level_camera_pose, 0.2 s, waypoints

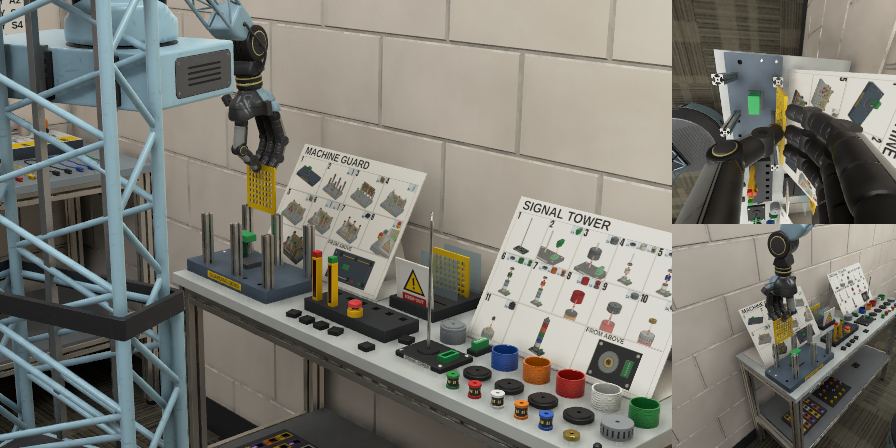R -173 540 2403, 11 99 9, 75 -14 65, 0, tips 0 -12 175, 30 9 177, 0 9 178, -30 9 177. Camera 802, 0 28 96, 100 0 0
R457635851511599509575486565000t500500500i500500500m500500500r500500500

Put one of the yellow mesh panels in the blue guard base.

R457637851511599509575486565000t500523488i500490495m500489495r500490495
